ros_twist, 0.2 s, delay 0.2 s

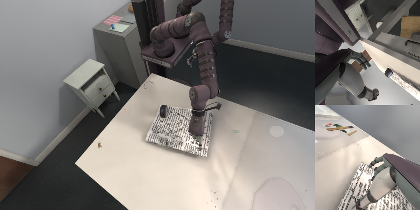R 603 -648 963, 21 3 -98, 22 -98 2, 82, tips 15 -25 137, 15 109 141, 6 35 80, -9 32 70, -22 32 62. L 363 -214 1031, 16 -98 -10, 92 11 38, 67, tips 15 -1 140, 24 -83 141, 6 -83 141, -9 -32 70, -22 -32 62. Camera 664 -994 1754, -40 42 -81, 83 54 -13

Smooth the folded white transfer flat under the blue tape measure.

right_twist: {linear: {x: 0.004, y: 0.002, z: -0.050}, angular: {x: 0.00, y: 0.00, z: 0.00}}
right_gripper: {position: 0.082}
right_thumb: {thumb_x: 0.000, thumb_y: 0.000, thumb_z: 0.000}
right_index: {index_x: 0.000, index_y: 0.000, index_z: 0.000}
right_middle: {middle_x: 0.000, middle_y: 0.000, middle_z: 0.000}
right_ring: {ring_x: 0.000, ring_y: 0.000, ring_z: 0.000}
right_little: {little_x: 0.000, little_y: 0.000, little_z: 0.000}
left_twist: {linear: {x: 0.000, y: 0.000, z: 0.000}, angular: {x: 0.00, y: 0.00, z: 0.00}}
left_gripper: {position: 0.067}
left_thumb: {thumb_x: 0.000, thumb_y: 0.000, thumb_z: 0.000}
left_index: {index_x: 0.000, index_y: 0.000, index_z: 0.000}
left_middle: {middle_x: 0.000, middle_y: 0.000, middle_z: 0.000}
left_ring: {ring_x: 0.000, ring_y: 0.000, ring_z: 0.000}
left_little: {little_x: 0.000, little_y: 0.000, little_z: 0.000}
